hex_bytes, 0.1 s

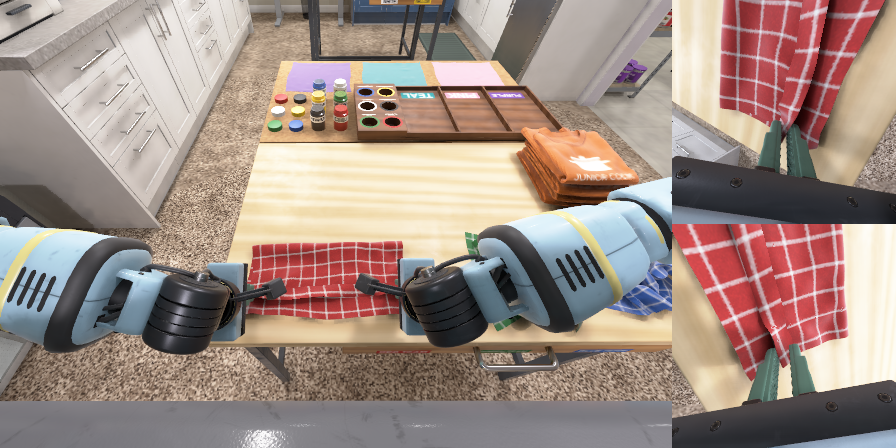R 125 487 214, 0 88 48, 0 -48 88, 14. L -168 487 205, 0 88 48, 1 48 -88, 9. Base. Head 0 53. Camera 1271, 0 80 61, 100 0 0

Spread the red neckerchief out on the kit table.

7FF7EF7FA8B28007FFC7F7FE80E7FC74E7FD802C80800800800800800
